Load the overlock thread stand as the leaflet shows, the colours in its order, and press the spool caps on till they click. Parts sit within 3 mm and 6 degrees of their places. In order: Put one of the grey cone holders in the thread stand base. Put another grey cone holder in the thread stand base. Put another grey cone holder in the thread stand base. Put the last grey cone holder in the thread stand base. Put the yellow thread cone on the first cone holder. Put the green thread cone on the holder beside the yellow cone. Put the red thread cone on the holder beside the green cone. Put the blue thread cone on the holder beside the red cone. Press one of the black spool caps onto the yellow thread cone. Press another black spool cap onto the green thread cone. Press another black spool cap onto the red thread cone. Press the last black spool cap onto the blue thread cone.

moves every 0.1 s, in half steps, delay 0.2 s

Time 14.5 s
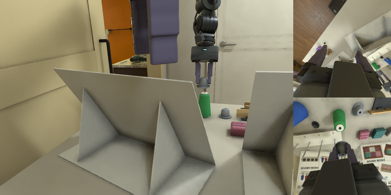C518 R544553436488593465595501469031e534417470 L498512319500600500479500598094e502393263

R444494453500504500500
R465508470500504500500
R482514486
hold
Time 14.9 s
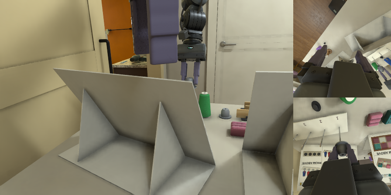C518 R530550425487593465594500466031e532412469 L498512319500600500479500598094e502393263

R498502499
hold
hold
R500506500
R500512500
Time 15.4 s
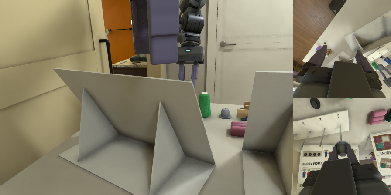C518 R529552424487593465594500465031e533415469 L498512319500600500479500598094e502393263

R500516500
R500520500
R500526500
R500532500
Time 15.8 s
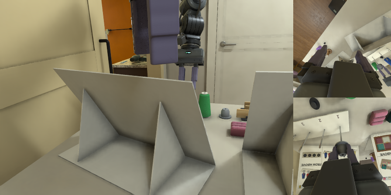C518 R529554424487593465594500465031e533417470 L498512319500600500479500598094e502393263

R500548500
R500564500
R501574498
R500576500
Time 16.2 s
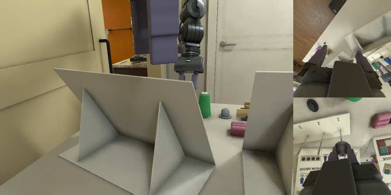C518 R529562424487593465594500465031e535425470 L498512319500600500479500598094e502393263

R500568500
R500556500
R500540500
R500524500
